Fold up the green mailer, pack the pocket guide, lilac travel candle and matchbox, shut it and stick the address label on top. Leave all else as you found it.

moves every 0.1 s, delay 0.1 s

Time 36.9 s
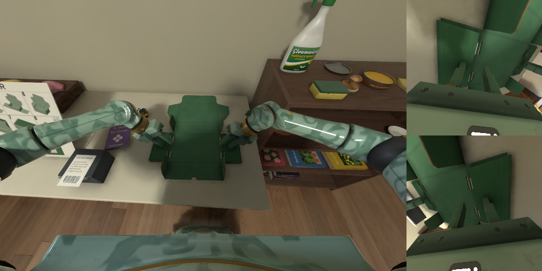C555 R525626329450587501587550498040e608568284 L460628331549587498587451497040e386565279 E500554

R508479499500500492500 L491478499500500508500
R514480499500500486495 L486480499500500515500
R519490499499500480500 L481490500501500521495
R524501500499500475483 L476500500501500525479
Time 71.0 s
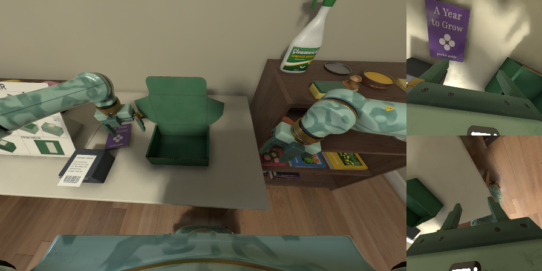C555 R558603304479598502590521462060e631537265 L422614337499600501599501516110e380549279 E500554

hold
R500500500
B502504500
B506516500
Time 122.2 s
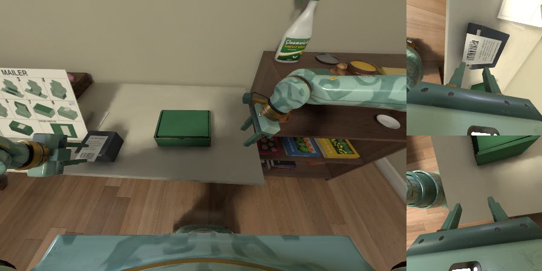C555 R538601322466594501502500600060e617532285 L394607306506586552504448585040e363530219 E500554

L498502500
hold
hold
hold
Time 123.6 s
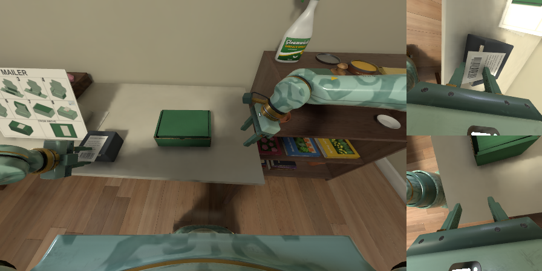C555 R538601322466594501502500600060e617532285 L392617310504584554504446584040e362534225 E500554

L499495500
L500489500500500500488
L500484499
L499483500
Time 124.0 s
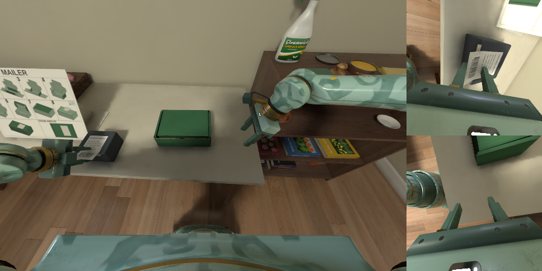C555 R538601322466594501502500600060e617532285 L391614310503584554505446584028e362534224 E500554

L499490500
L500496499
hold
L500500500500500500472
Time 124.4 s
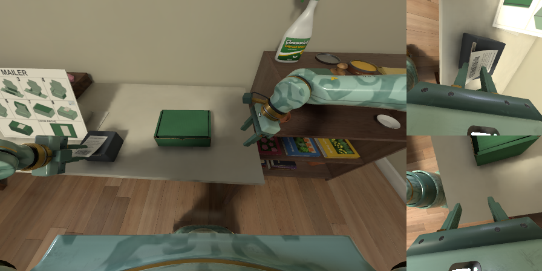C555 R538601322466594501502500600060e617532285 L391611310503584554505446584028e362532222 E500554

L500500500
hold
hold
L500498500
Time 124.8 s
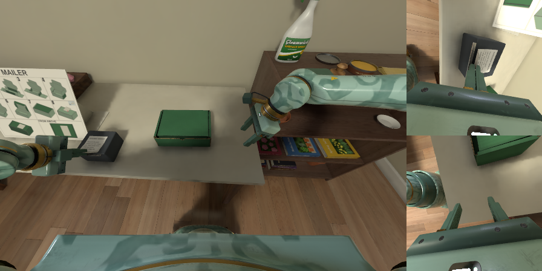C555 R538601322466594501502500600060e617532285 L391611310503584554505446584000e362532222 E500554

L501492504
L502485508
L502479513
L502475516
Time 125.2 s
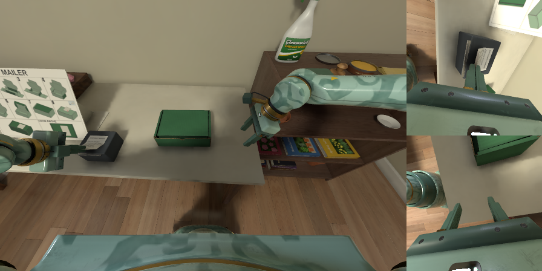C555 R538601322466594501502500600060e617532285 L392606313503584554505446584000e362532222 E500554

L500471518
L499469519
L498467516
L499468511
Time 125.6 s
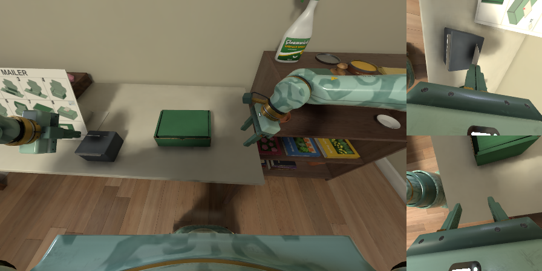C555 R538601322466594501502500600060e617532285 L391594320504584554505446584000e362532226 E500554

L500478505
L501491502
hold
hold
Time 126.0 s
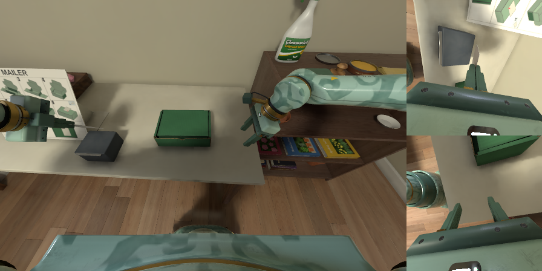C555 R538601322466594501502500600060e617532285 L391587323504584554505446584000e362532227 E500554

hold
hold
hold
L500500499
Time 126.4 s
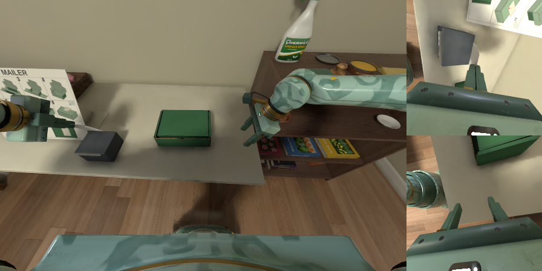C555 R538601322466594501502500600060e617532285 L391587323503584554505446584000e362532227 E500554

hold
hold
hold
L524496508
L549492517
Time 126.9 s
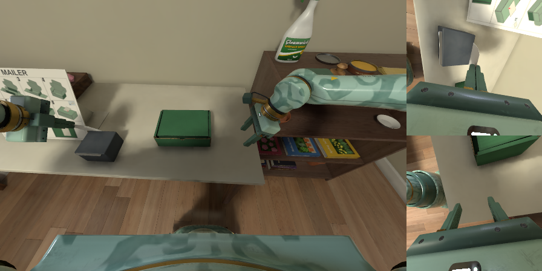C555 R538601322466594501502500600060e617532285 L391587322503584554505446584000e362532227 E500554

L560489522500499500500
L561489523e510518562
L561490522
L561491522
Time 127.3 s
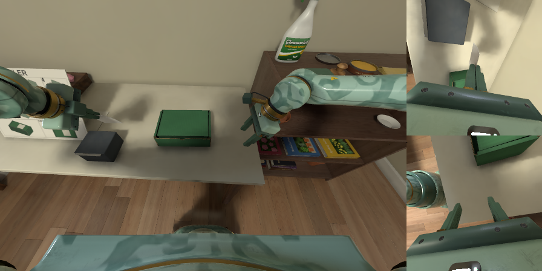C555 R538601322466594501502500600060e617532285 L414583331503584554504446584000e364540248 E500554

L562495522500499500500
L562497521
L561500518
L561502517501499500500
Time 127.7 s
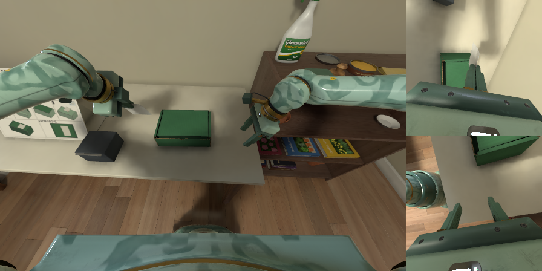C555 R538601322466594501502500600060e617532285 L441581340502584553503446584000e378545277 E500554

L562504519
L564506522
L563508522
L555510518
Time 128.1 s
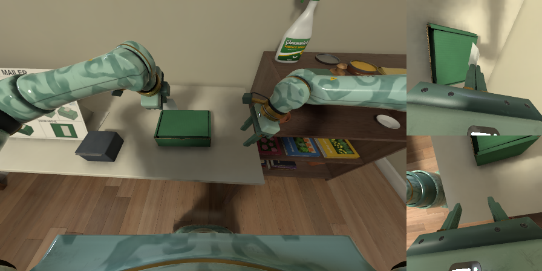C555 R538601322466594501502500600060e617532285 L468583349501584554503446584000e400547297 E500554

L536516511
L516523505500500499500
L502523501
L499520497
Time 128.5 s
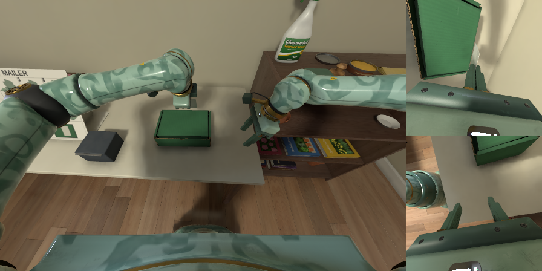C555 R538601322466594501502500600060e616532285 L485590355501584554502446584000e416550304 E500554

L499519489
L500518482
L500520480e495509497
L500522481e497509497
